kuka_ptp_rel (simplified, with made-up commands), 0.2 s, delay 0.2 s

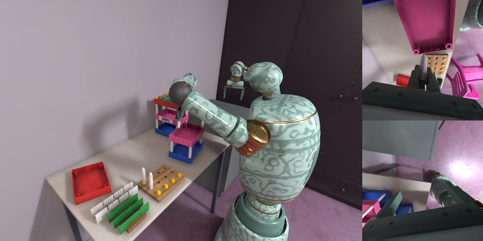R joints 146 77 -105 116 -124 141 -124, 398 -384 302, 0 0 -100, -94 -34 0, 110. L joints 133 21 -106 94 -115 121 -80, 515 128 274, 8 28 -95, -96 28 0, 17. Torso joints 227. Base. Camera -13 863 679, 52 -75 -42, -81 -58 4

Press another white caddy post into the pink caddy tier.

R: PTP_REL {A1 -0.02, A2 -0.05, A3 0.02, A4 0.01, A5 0.03, A6 -0.01, A7 0.06}
L: PTP_REL {A1 -1.30, A2 -5.52, A3 0.29, A4 -5.24, A5 0.22, A6 -2.86, A7 -5.80}
L: GRIP(0.0)
